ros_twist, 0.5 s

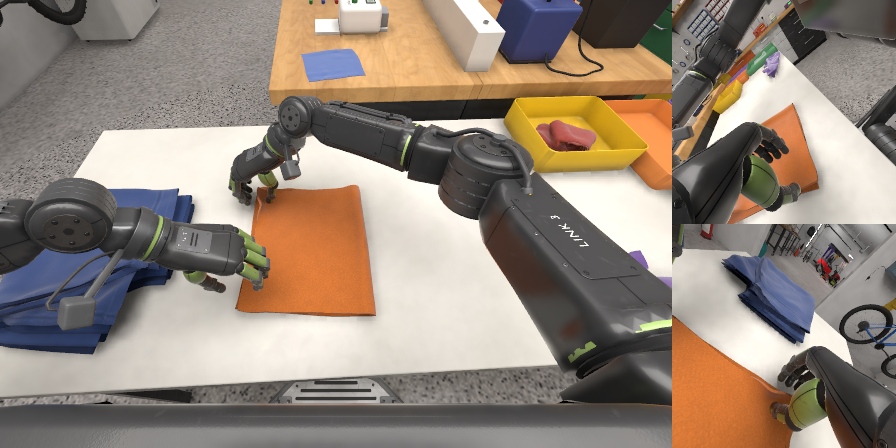R 494 172 29, -1 6 -100, -5 100 6, 30, tips 15 24 124, 21 69 126, 4 69 125, -13 69 122, -28 69 110. L 275 159 77, 1 -8 -100, -12 99 -8, 44, tips 15 -17 124, 21 -76 125, 4 -77 125, -13 -77 121, -28 -79 110. Base. Head 0 55. Camera 94 2 508, 57 0 -82, 0 -100 0

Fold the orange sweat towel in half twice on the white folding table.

right_twist: {linear: {x: 0.000, y: 0.003, z: 0.002}, angular: {x: 0.01, y: 0.00, z: 0.00}}
right_gripper: {position: 0.040}
right_thumb: {thumb_x: 0.000, thumb_y: -0.013, thumb_z: 0.000}
right_index: {index_x: 0.000, index_y: 0.012, index_z: 0.002}
right_middle: {middle_x: 0.000, middle_y: 0.013, middle_z: 0.001}
right_ring: {ring_x: 0.000, ring_y: 0.013, ring_z: 0.000}
right_little: {little_x: 0.002, little_y: 0.012, little_z: 0.000}
left_twist: {linear: {x: 0.000, y: 0.000, z: 0.000}, angular: {x: 0.00, y: 0.00, z: 0.00}}
left_gripper: {position: 0.044}
left_thumb: {thumb_x: 0.000, thumb_y: 0.000, thumb_z: 0.000}
left_index: {index_x: 0.000, index_y: 0.000, index_z: 0.000}
left_middle: {middle_x: 0.000, middle_y: 0.000, middle_z: 0.000}
left_ring: {ring_x: 0.000, ring_y: 0.000, ring_z: 0.000}
left_little: {little_x: 0.000, little_y: 0.000, little_z: 0.000}
cmd_vel: {linear: {x: 0.000, y: 0.000}, angular: {z: 0.000}}
head: {pan: 0.00, tilt: 0.00}
